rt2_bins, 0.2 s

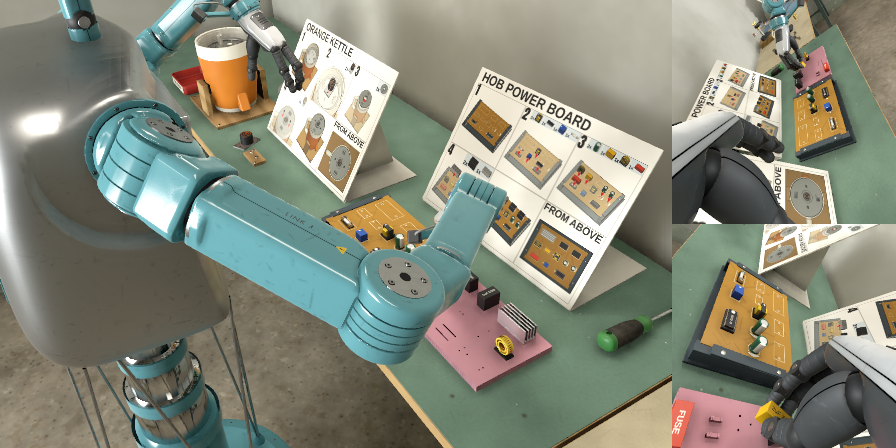R 481 -229 93, -1 -1 -100, 46 89 -2, 7, tips 15 36 124, 23 59 125, 6 59 125. L 413 285 263, 0 0 -100, -42 91 0, 96, tips 15 12 123, 21 -106 124, 4 -106 125. Base. Camera -37 -891 808, 35 72 -60, 87 -48 -8

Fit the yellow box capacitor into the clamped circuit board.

0 128 166 129 127 128 84 255 128 128 128 128 128 128 128 128 128 128 128 128 128 128 128 0 128 128 128 128 128 128 128 128 128 128 128 128
